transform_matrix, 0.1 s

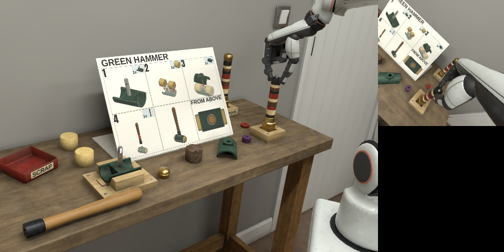R 369 -382 209, 0 0 -100, 93 -36 0, 10, tips 22 44 177, 22 87 179, 9 63 89, -14 61 79, -31 59 72. Base. Camera 242 878 561, 28 -87 -41, -94 -34 7
matrix: 0.361 0.933 0.002 0.369 0.933 -0.361 -0.003 -0.382 -0.002 0.003 -1.000 0.209; gripper: 0.010; thumb: 0.022 0.044 0.177; index: 0.022 0.087 0.179; middle: 0.009 0.063 0.089; ring: -0.014 0.061 0.079; little: -0.031 0.059 0.072
base: 0.000 0.000 0.000

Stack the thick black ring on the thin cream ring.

matrix: 0.361 0.933 0.003 0.370 0.933 -0.361 -0.003 -0.381 -0.002 0.004 -1.000 0.209; gripper: 0.000; thumb: 0.022 0.053 0.175; index: 0.023 0.079 0.177; ring: -0.015 0.061 0.079; little: -0.030 0.059 0.073
base: 0.000 0.000 0.001
